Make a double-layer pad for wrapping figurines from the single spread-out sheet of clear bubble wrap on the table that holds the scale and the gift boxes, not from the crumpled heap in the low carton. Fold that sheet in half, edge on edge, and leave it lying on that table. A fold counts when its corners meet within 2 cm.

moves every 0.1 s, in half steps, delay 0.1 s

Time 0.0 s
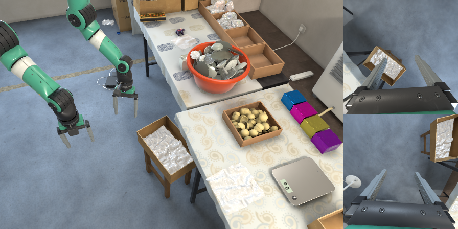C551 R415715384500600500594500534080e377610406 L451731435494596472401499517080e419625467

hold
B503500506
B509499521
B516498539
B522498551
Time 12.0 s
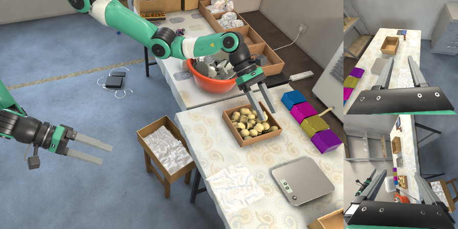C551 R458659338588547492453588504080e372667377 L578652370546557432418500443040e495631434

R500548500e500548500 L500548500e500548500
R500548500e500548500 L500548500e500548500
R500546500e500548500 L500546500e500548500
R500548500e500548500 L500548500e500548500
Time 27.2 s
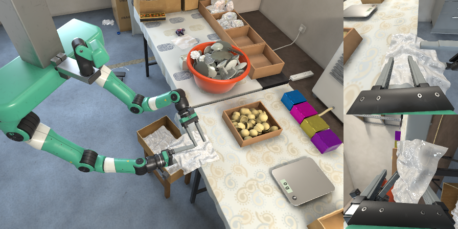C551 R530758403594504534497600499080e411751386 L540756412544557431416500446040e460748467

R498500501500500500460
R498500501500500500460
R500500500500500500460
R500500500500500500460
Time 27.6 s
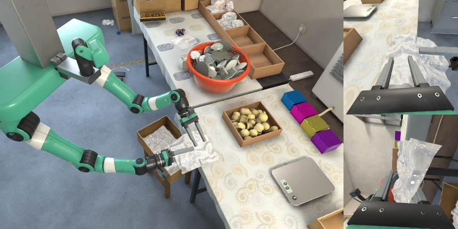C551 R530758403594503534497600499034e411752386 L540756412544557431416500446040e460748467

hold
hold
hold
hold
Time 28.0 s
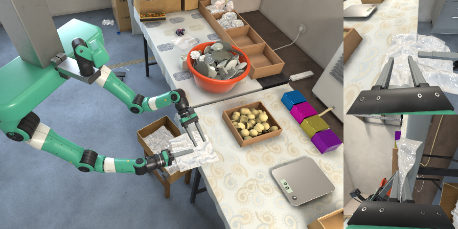C551 R530758403594503534497600499002e411751386 L540756412544557431416500446040e460748467

hold
hold
hold
hold
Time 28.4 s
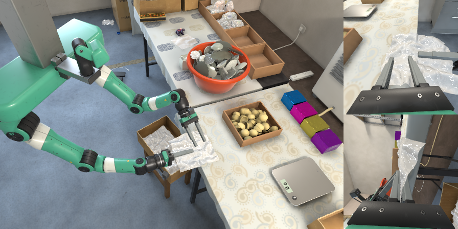C551 R530757403594503534497600499002e411751386 L540756412544557431416500446040e460748467

hold
hold
hold
hold
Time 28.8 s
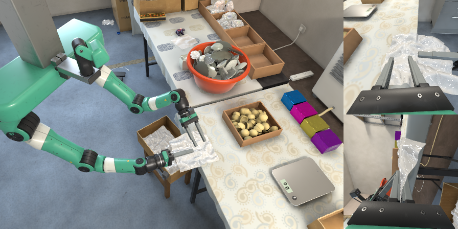C551 R530757403594503534497600499002e411751386 L540756412544557431416500446040e460748467

hold
L500474504500504500500
R498498501 L496448512500506500490
R496486501498496512500 L489436532500504500490
R494474500494494524500 L480444553500498500460
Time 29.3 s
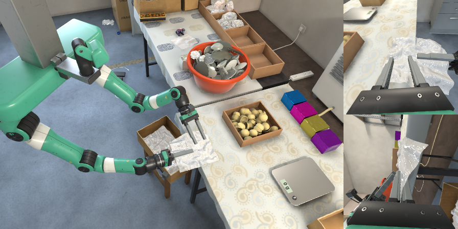C551 R530757403594504534496600499002e411752386 L539751413543557430415500448040e462747467

R490468496490496534500 L472454569500494500500
R488466492490496539500 L469456579500492500500
R487466490491498542500 L469456585500492500500
R487468488491498542500 L468456586501492502500
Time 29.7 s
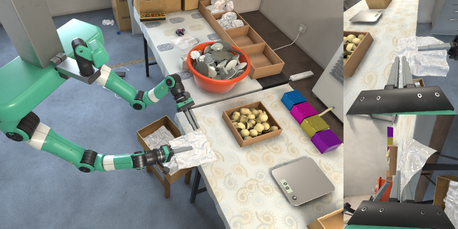C551 R528751403590524537477597493002e413750385 L534742426546557432417500445000e463747472

R485470489491498542500 L474468564
R481472490492496544500 L484482535
R479472491492496544500 L496494510500500500500
R479474491492498544500
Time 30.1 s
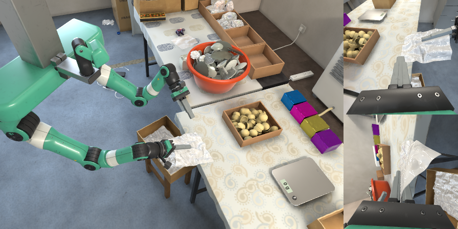C551 R525746401580548536453587487002e420743383 L530737436547558433419500442000e463747478

R477480492491498542500
R474484493491498542500
R459490488491498542500
R439498481491500542500
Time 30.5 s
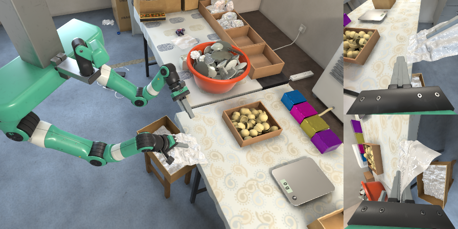C551 R521742399564569533433572482002e429731383 L530736436547557433418500442000e463747478

R426512478492500533500
R425526478
R444528484
R469518493
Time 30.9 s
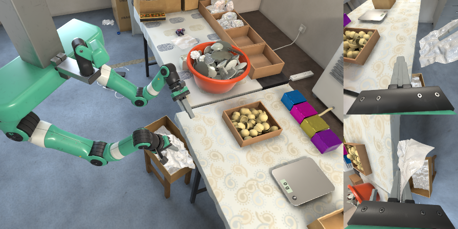C551 R509744395552580529421558480002e430729382 L530736436547557433418500442000e463747478

R490508497501498502500
R500502500
hold
hold
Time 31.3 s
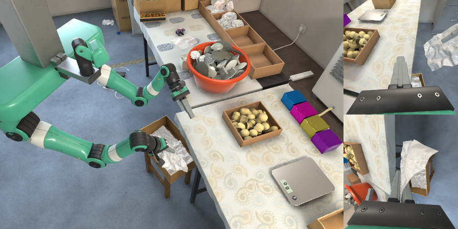C551 R506746394551581530421557479002e428732381 L530736436547557433418500442000e463747478

hold
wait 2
R523502508503508503500
R545506516509514505500
R560506521510516504500
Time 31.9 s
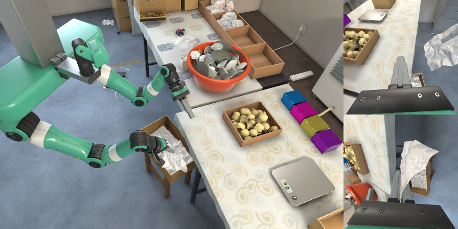C551 R507746394551581530420557480002e429731381 L530736436547557433418500442000e463747478

R565506522510514503500
R565506522
R564506520504504499500
R556506516501500493500
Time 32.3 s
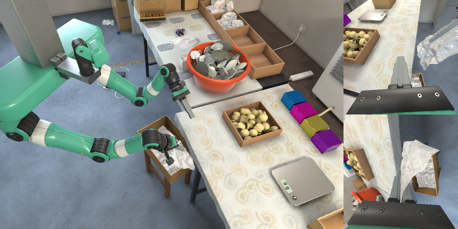C551 R518747399551581531417556490002e434723383 L530736436547557433418500442000e463747478

R547506516498498490500
R537506513496494484500
R536504514494488479500
R533504513493486471500
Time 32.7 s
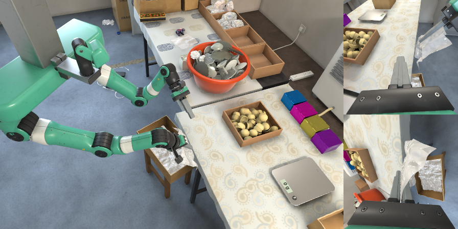C551 R527749402554578531420559489002e436717385 L530736436547557433418500442000e463747478

R532504511493488466500
R530508512496492463500
R530510512500496461500
R530512512503500460500
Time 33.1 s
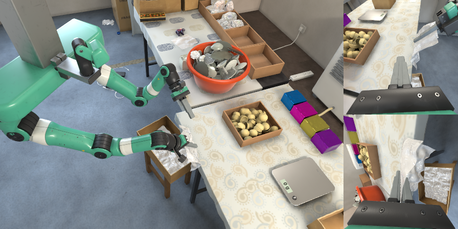C551 R533749404566568533434573480002e434722386 L530736436547557433418500442000e463747478

R530512512507502458500
R528512510507504458500
R525512509507504458500
R526510511510504460500
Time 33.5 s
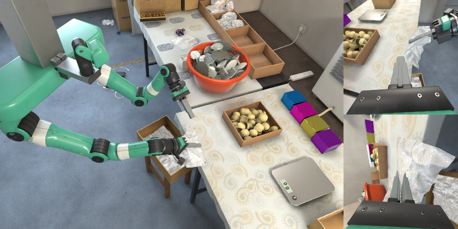C551 R538752406580549534454587483002e429732387 L530736436547557433418500442000e463747478

R526510511512504461500
R525508507513506463500
R520506507512506465500
R517506500509506475500
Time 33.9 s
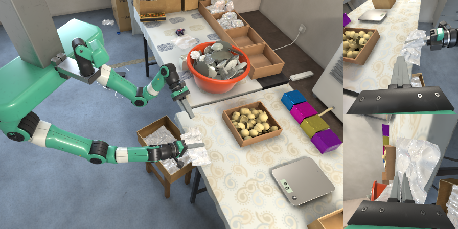C551 R543753408590526535476597491002e426736388 L530736436547557433418500442000e463747478

R511504496505506485500
hold
hold
hold
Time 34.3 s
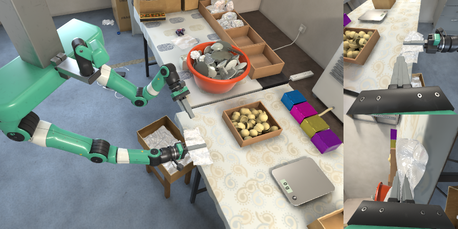C551 R545754408593514533487599495002e427735388 L530736436547557433418500442000e463747478

hold
hold
hold
L488518492495502498500
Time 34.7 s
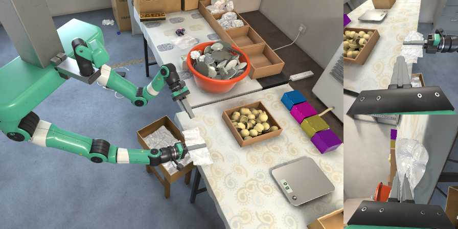C551 R545754408593514533487599495002e427735388 L530736436547557433418500442000e463747478

L476538484491504495500
L470554473486508493500
L476554467486508491500
L490552459486508491500
